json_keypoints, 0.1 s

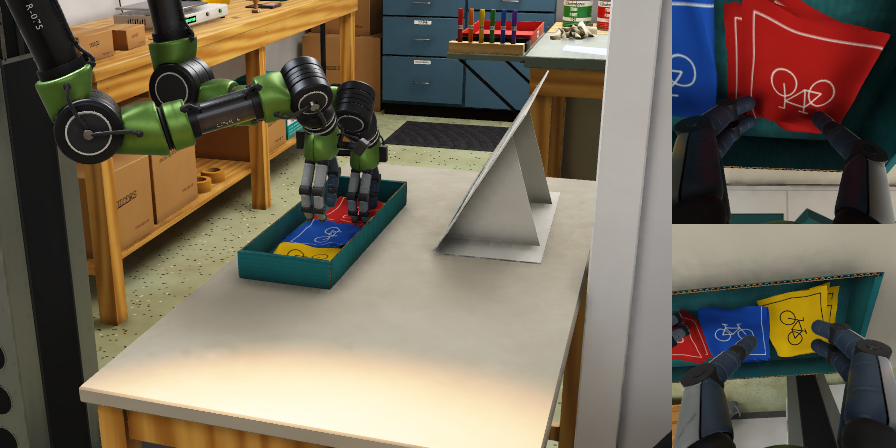R 462 92 102, 0 0 -100, 0 -100 0, 60, tips 0 -39 145, 12 38 146, -12 38 146. L 469 316 25, 0 2 -100, 0 100 2, 62, tips 0 40 145, 12 -39 146, -12 -39 147. Base. Camera 1005 -1366 621, -32 89 -34, 94 33 -1
{"right": {"points": [461.6, 91.3, 222.5, 461.6, 131.4, 102.6, 461.7, 51.7, 102.4], "thumb": [0.0, -38.9, 145.5], "index": [11.5, 37.8, 146.4], "middle": [-11.5, 37.8, 146.2]}, "left": {"points": [469.4, 312.7, 145.1, 469.2, 356.8, 26.1, 469.3, 274.5, 24.1], "thumb": [0.0, 40.1, 145.4], "index": [11.5, -39.4, 146.4], "middle": [-11.5, -39.3, 146.5]}, "base": [0.0, 0.0, 0.000]}

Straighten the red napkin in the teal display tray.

{"right": {"points": [461.8, 91.5, 222.2, 461.6, 132.0, 102.3, 461.7, 51.5, 102.1], "thumb": [0.0, -39.3, 145.5], "index": [11.5, 37.7, 146.2], "middle": [-11.5, 38.1, 145.7]}, "left": {"points": [468.5, 313.0, 139.2, 468.6, 357.5, 20.2, 468.6, 274.3, 18.2], "thumb": [0.0, 41.0, 145.4], "index": [11.5, -40.0, 146.4], "middle": [-11.5, -40.0, 146.5]}, "base": [0.0, 0.1, 0.000]}
